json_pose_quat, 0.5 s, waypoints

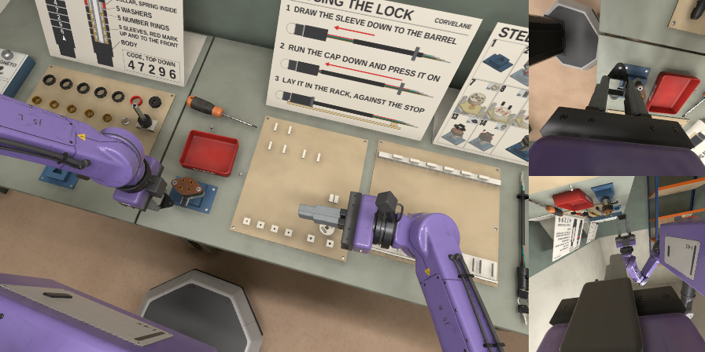R 396 -231 186, -8 97 -21, -100 -8 0, 0. L 341 80 104, 0 -1 -100, 100 7 0, 31. Base. Camera 218 -217 787, 34 13 -93, 34 -94 0
{"right": {"position": [0.396, -0.231, 0.186], "rotation": [0.427, -0.573, 0.527, 0.460], "gripper": 0.000}, "left": {"position": [0.341, 0.080, 0.104], "rotation": [0.003, 0.681, 0.732, -0.001], "gripper": 0.031}, "base": [0.000, 0.000, 0.000]}

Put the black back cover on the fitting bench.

{"right": {"position": [0.397, -0.231, 0.186]}, "left": {"position": [0.329, 0.087, 0.019], "rotation": [-0.001, 0.682, 0.732, -0.002], "gripper": 0.021}}
